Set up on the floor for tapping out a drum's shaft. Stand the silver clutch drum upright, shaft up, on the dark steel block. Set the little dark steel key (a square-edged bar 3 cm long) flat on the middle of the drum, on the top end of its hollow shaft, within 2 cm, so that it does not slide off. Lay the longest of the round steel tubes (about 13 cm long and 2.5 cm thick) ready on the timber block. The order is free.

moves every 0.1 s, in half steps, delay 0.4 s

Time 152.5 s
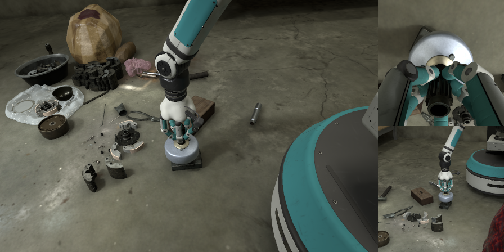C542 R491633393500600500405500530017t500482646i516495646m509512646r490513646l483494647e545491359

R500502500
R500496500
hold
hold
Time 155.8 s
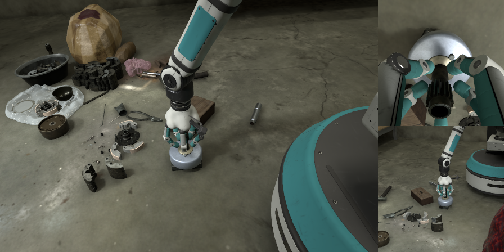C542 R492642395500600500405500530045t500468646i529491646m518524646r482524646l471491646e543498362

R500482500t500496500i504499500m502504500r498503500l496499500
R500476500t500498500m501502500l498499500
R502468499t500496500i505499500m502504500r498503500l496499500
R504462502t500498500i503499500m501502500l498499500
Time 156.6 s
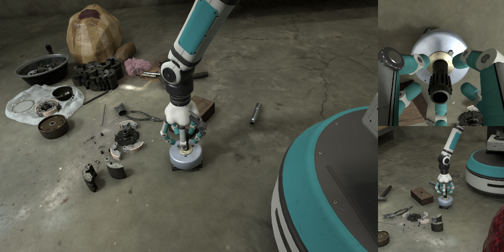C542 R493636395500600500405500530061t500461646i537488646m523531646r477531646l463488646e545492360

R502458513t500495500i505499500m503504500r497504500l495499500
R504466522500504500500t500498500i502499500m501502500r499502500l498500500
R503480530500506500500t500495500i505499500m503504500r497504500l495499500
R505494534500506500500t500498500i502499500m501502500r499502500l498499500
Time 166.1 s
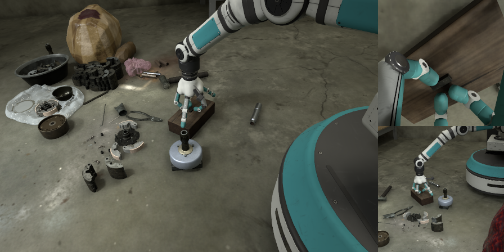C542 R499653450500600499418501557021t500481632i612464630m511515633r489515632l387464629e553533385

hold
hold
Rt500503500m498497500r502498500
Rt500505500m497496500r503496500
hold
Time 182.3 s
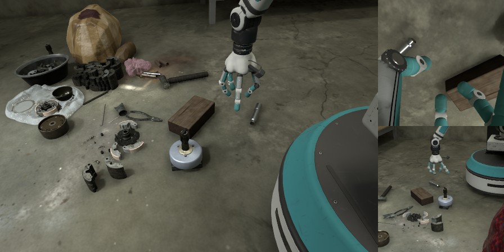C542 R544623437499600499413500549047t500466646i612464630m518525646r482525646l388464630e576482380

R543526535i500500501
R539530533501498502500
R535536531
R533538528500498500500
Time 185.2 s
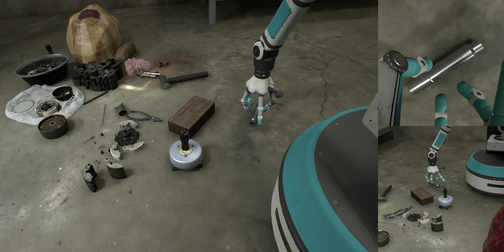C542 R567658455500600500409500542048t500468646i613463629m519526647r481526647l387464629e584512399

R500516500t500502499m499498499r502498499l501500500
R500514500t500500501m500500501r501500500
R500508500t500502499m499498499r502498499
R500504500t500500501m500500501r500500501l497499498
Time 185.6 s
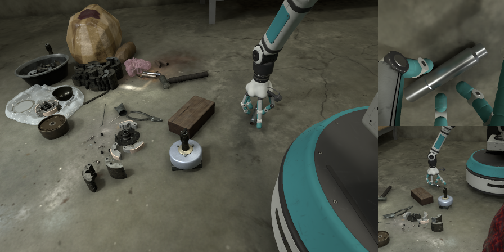C542 R566662455500600500409500542043t500470646i612463630m517524646r482524646l387463629e584515400

Ri502500498r499500500l498499498
Rl496499496
Rt500501500i505499496m499498500r501499500
Rt500505500m497495499r503497500
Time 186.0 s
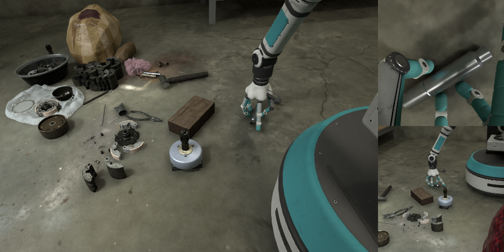C542 R566665455500600500409500542041t500471646i608465633m517523646r484523646l391464633e584518400

Rt500505500m496495499
Rt500505500m496495500r503496500
Rt500505500i502499498m497496500r503496500
Rt500505500m497496500r503496500
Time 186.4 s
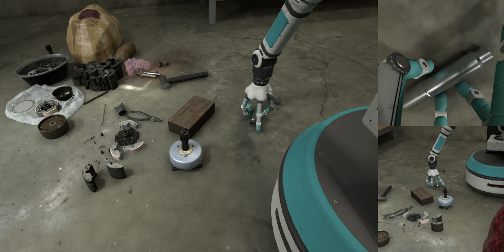C542 R566665455500600500409500542040t500472647i609465633m516522647r484523647l387463629e584518400

Rt500501500m497495500r503496500
Rm500499500r503496500
Rt500507497m497496497r502496498l501500501
Rt500518491i498501502m492488492r507490493l504501504
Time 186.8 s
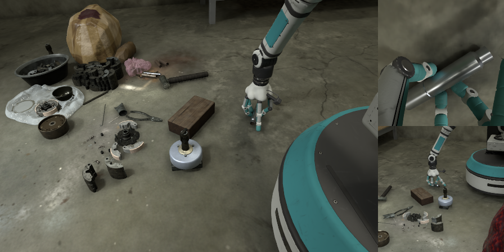C542 R566665455500600500409500542028t500477647i612464630m513518647r487518647l387463629e584518400

Rt500527484i495502505m487481486r511483487l506502505
R500498500t500528482i492502507m487479485r513481486l506502505
Ri492502506r511481487l506502505
Ri493502505l506502505
Ri495502504m492480488r507481489l506502505
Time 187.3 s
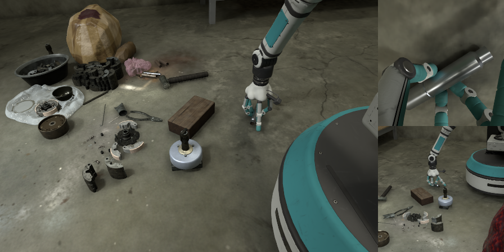C542 R566665455500600500409500542024t500479647i612464630m511516646r489516646l389464631e584518400

Ri494502504r505483490l506502504
Ri494502504m494481489r505482490l506502504
Ri497501502r504482490l505502503
Ri497501502m495480489l506502503
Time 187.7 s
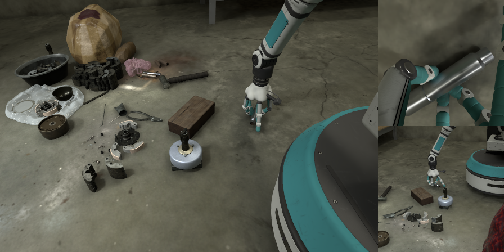C542 R566665455500600500409500542018t500481646i602467638m507515644r494515644l396466637e584518400

hold
R500494500r504482490l505501502
Rm496480488r503482490l505502502
hold
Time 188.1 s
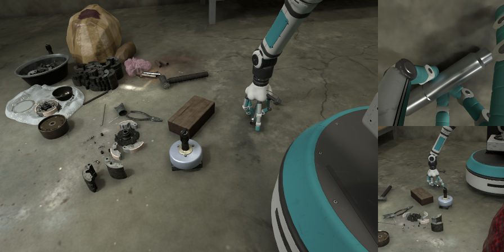C542 R566665455500600500409500542018t500481646i597468642m507514645r493514644l405469642e584518400

hold
R500494500t500526482m497479488r502482490
R500492500
R500486500
R500480500m498479489r501482491
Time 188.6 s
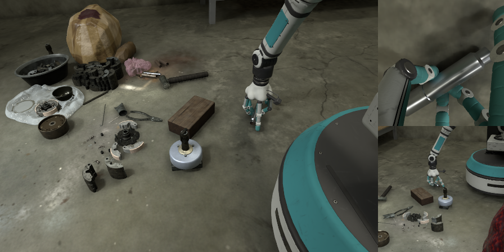C542 R566665455500600500409500542018t500481646i595469643m507514644r493514644l410471644e584518400

R500476503
R498474501
R497474500
R497476500m499479489r500482491
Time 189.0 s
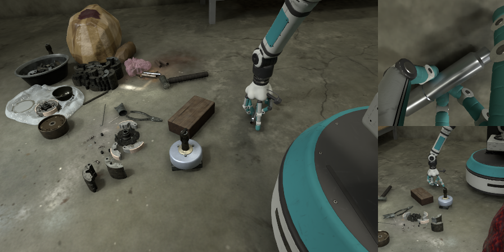C542 R566663455500600500409500542017t500481646i595469643m507514644r493514644l411471645e584516400

R497476500
R496476498m500479489r499482492
R496476498
R496480498
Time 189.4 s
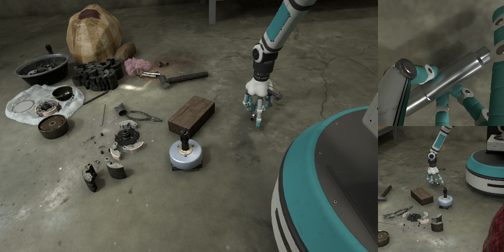C542 R566658455500600500409500542017t500481646i595469643m508514644r493514644l411471645e584512399

R497486500
R498490501m501479490r498482492
hold
R500494500
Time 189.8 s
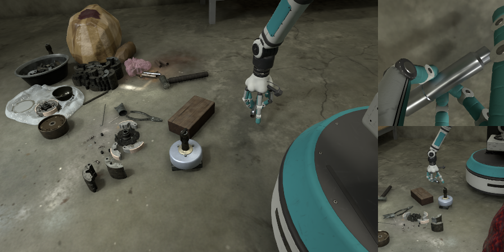C542 R565654454500600500409500542018t500481646i595469643m508513644r492513644l411471645e584508398

hold
Rm502479490r497482493
hold
hold
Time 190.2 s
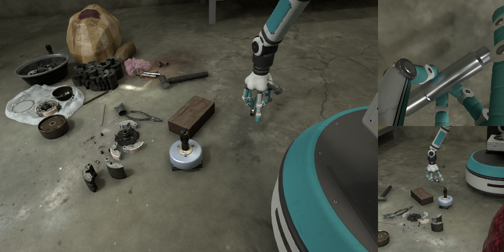C542 R565653454500600500409500542018t500481646i595469643m508513645r492513644l411471645e584508397

R500498500
hold
Rt500527481m503479490r497483492
hold
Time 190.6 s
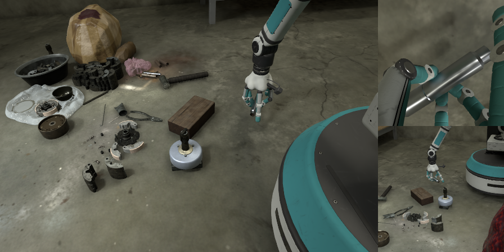C542 R565653454500600500409500542018t500481646i595469643m508513645r491513645l411471645e584508397

hold
R500494500
R499492498t500506498m484494492r515495493
R496490498500502500500t500498505m485500496r514500496
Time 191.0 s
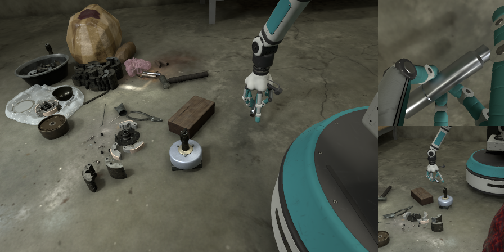C542 R565653454500600500409500542018t500481646i595469643m509513645r491513645l411471645e584508398

R493490498r512500497
R489486498t500498504m488498496r512497495
R492488499t500482517i517494486m500513509r500512508l477492484
R496492498t500485517m498511508r502510508
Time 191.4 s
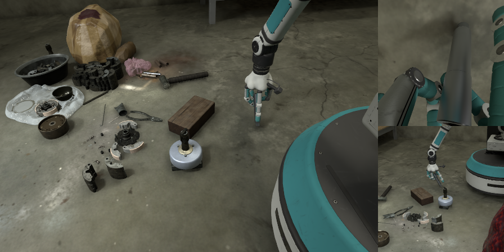C542 R565652454500600500409500542001t500507629i595469643m508496636r491498637l411471645e583507397

Rt500489515i515495488m497509506r503508506l480493486
R500498500m493503502r507502502
R500498500m497501499r506497499
Rm499500499r505494501
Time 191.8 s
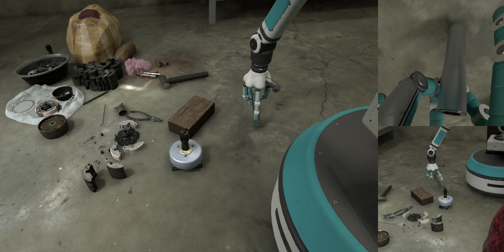C542 R563650454500600500410500543002t500506634i602467638m510500642r490502643l401468639e583506396

R500498500500498500500t500507497m496495496r507493499l501500501
R500498500500496500500t500514492i497501503m492489493r508491492l505502504
R500500500500494500500t500516491i494502506m491488492r508490489l506502505
R500502500500490500500l506502505
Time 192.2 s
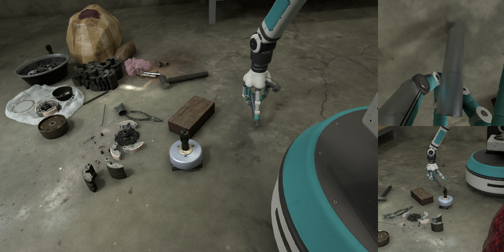C542 R563650454500600500410500543002t500496647i613463629m507509648r493508648l387463629e583506396

R500504500500484500500i493503506l506502505
R500506500500482500500i494502505l506502505
R500506503500480500500i494502505m492488493l506502504
R500508503500478500500i494502505l506502504
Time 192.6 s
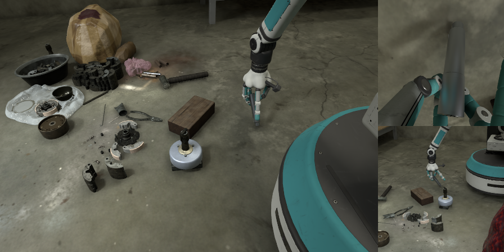C542 R563650454500600500408500540000t500499646i609464632m506509647r493508648l392465632e582506397

R500508503501476502500i496501503m492488492l506502504
R498508504501476502500l507502504
R498510504500476500500l507502504
R500512503502476499500l507502504
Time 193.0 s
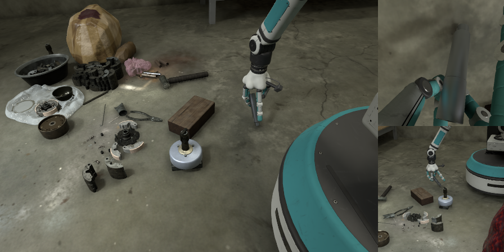C542 R563652455500600499403500526000t500499646i603466638m506509647r493508648l398467638e582508397

R501510502502478499500l505502503
R500508503501478502500l504502502
R500508503501480502500
R500510503500484500500
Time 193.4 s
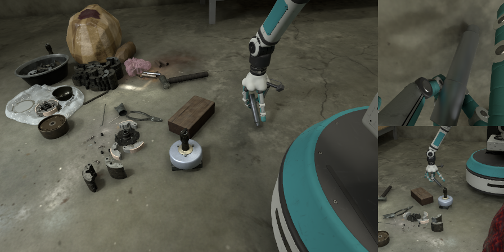C542 R562655456500600499400500508000t500499646i600467640m506509647r493508648l406469642e582511398

R498512504500488500500m492488492
R498512504500492500500
R499510506
R500508503500498500500t500512493
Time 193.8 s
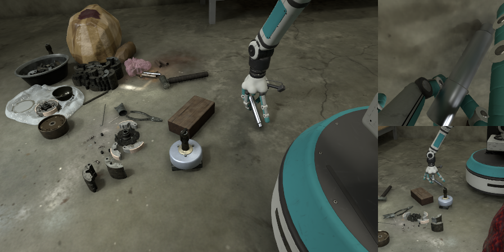C542 R562657456500600500400500492000t500499646i600467640m506509647r493508648l411471645e582513399

R500506503
R500508503
R498508501t500514491m491487491r510488491
R500506500t500516489m489485489r511486489
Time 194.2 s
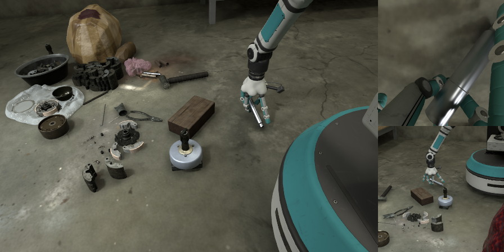C542 R562661457500600500401500487000t500499646i600467640m506509647r493508648l411471645e582517399

R500504503t500519487m488483487r513484487
R500502503
R498500501m488484488
R500500500t500512492m492488492r509488491l501500501
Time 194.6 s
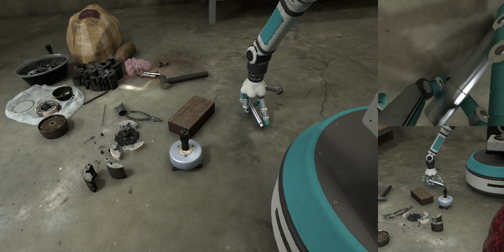C542 R562663458500600499401500486000t500499646i600467640m506508647r493508648l411471645e582519400

Rt500511493r509489492
Rt500514491m490486491r510487490
R500498500t500513492m491488492r509488491l501500500
Rt500512493m492489492r509489492
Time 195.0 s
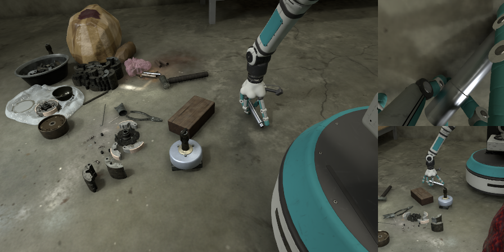C542 R562664458500600500401500486000t500500646i600467640m506509647r493508648l411471645e582520400

Rt500513492i502500499m491488491r509488491l499500499
Rt500506496i500501500m496494496r505494496l499500500
R502496499t500500499i499500500m500500501r500500499
Rt500499500i499500500m500501500r500501500
Ri502499499m499500500r501500500
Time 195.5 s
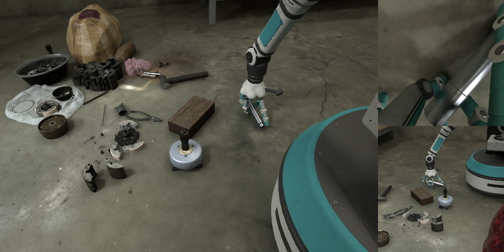C542 R562664458500600500401500486000t500499647i600467640m506508648r493508648l412472646e582520400

R500498500500498500500t500501499m499499499r501499500l501500500
R502498499
R502498499500498500500t500498499m502502499r499502499
R500496500501496502500t500492500i506498496m502503498r498503498l493498496
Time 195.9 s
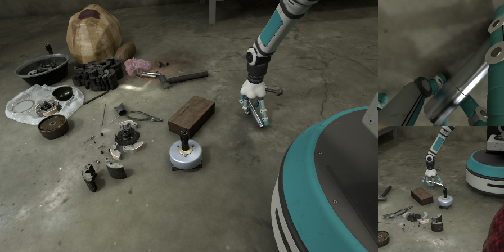C542 R562664458500600500401500486002t500497647i595468643m507510648r492510648l411471646e582520400

Rt500495499m502502499r499502498
R500498500502498499500t500493498i506498495m501502499l490497495
R500498500502496499500t500494498i507498495m502502499r499502500l488496493
R500498500500496500500t500493498i508498494r498503500l487495491
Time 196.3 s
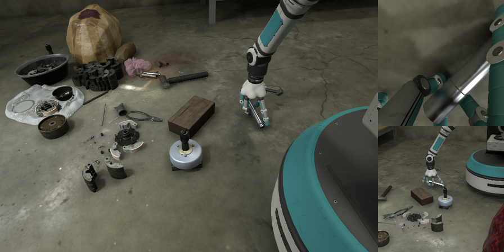C542 R562664458500600500401500484004t500495647i598468641m508510648r492510648l412471646e582520400

Rt500492499i507498494m504504499r497505500l489496492
R500496500500498500500t500493499i505499495m505505498r496506499l491497493
R498496501500496500500t500492499i503499497m507507498r494508499l494498495
Rt500493499m507508499r493508499l496499496
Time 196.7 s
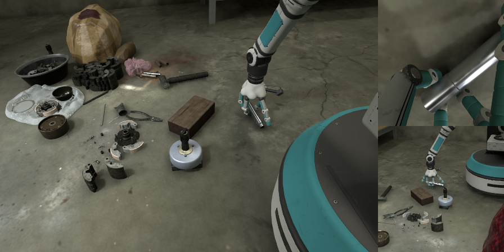C542 R562664458500600500402500482016t500485646i605465636m510514647r490513647l400468639e582520400

R500498500500498500500t500493500m505507500r494508499
R502500499t500496502m502504502r498502501
R502500499500498500500t500500502m499500502r501499501
Ri503499497
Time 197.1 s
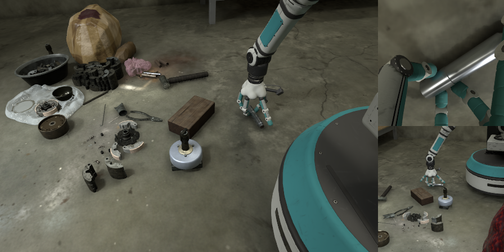C542 R562664458500600500402500480034t500475645i609465633m515520645r486520646l389464631e582520400

Rt500499500m500501500r500499500
Rt500506498i502500498m497496498r504495498l501500501
Rt500501500i503499497m499498500r501499500l499500500
Rt500504499i502499498m498496499r503497499l500500501
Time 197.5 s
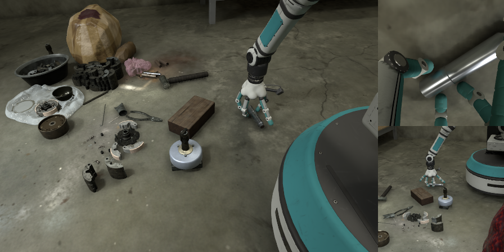C542 R562664458500600500402500478044t500471646i610464632m518525646r482524647l388464629e582520400

Rt500497501i505498495m501500501r499502501l499500500
Rt500498501i504499496m500501501
Rr499501501
hold
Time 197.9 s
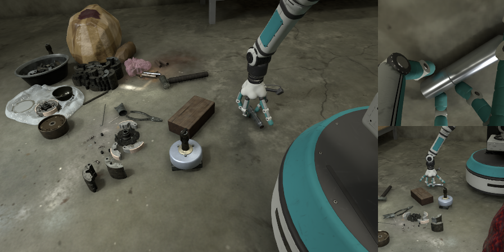C542 R562664458500600500402500478037t500474646i609465632m516522646r484522646l387463629e582520400

Rt500498500i502499498m501502500r498502500
R500498497t500497500m502502500
R501498494
R500496490i503499497
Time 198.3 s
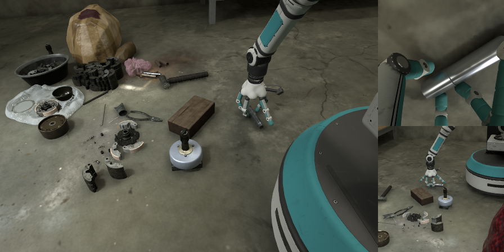C542 R562664458500600500402500478040t500472647i610464632m516523647r484523647l388464630e582520400

R501496484
R502496483
R503496480
R503496480
R505498479
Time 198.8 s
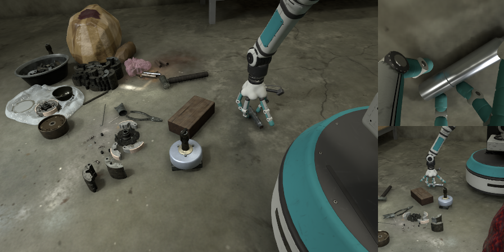C542 R562664456500600500402500478045t500469647i611464631m518525647r482525647l388464630e581518400

R504498482
R504498485
R503498488
R502498493
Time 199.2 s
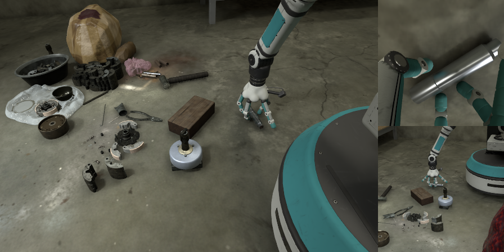C542 R563664452500600500402500479046t500469647i611464631m518525647r482525647l388464630e581515399

R500498497
hold
hold
Rt500502500i502500498m498498500r501498500
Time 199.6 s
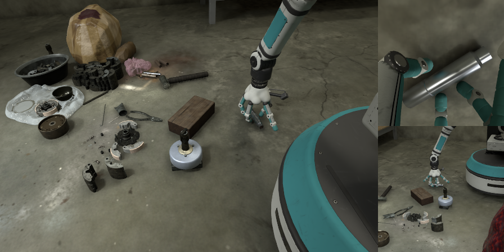C542 R564663449500600500402500478046t500469647i611464631m518525647r482525647l388464630e581514398

Rt500505500m497495500r503496500
Rm497495500r503496500
Rt500505500i502499498m496495500r503496500
Rt500505500m496495500r503496500
Rt500505500m496495500r503496500
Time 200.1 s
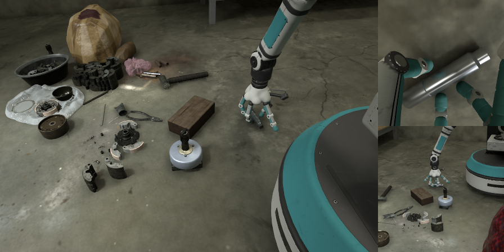C542 R564663449500600500402500478042t500471647i611464631m517524647r483523647l388464630e581514398

Rt500505500m496495500r503495500
Rt500505500m499499499r504495500
Rt500503498m497496497r502497498
Rt500508495i499500501m495492495r504494495l501500501
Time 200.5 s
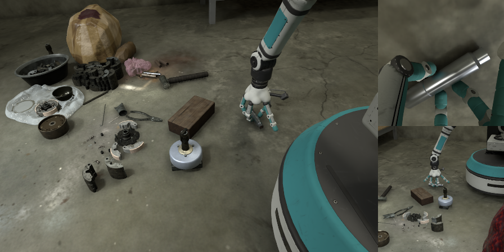C542 R564663449500600500402500478030t500477647i611464631m513518648r486519647l388464630e581514398

Rt500512493i496501504m493488494r506490493l505501504
Rt500513493i493502506m494489494l507502506
Ri493503506l507502506
Ri494502505l506502505
